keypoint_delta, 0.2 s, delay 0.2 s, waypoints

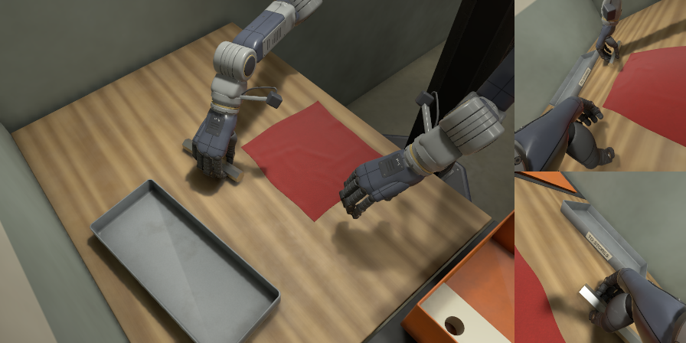R -108 735 541, 0 100 -1, -48 0 -88, 22, tips 15 25 125, 22 64 126, 4 61 126, -12 61 122, -28 59 109. L 186 682 420, 0 100 0, 100 -1 7, 55, tips 15 -12 124, 21 -82 125, 4 -82 125, -12 -83 122, -28 -84 109. Base. Camera 1574, -4 81 58, 100 5 0

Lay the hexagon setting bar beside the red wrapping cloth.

R500499500516499531484499470t500482499i499519499m500518499r500520500l500522501 L424502530504499503495499495t500500500i500500500m500500500r500500500l500500500 B500500500
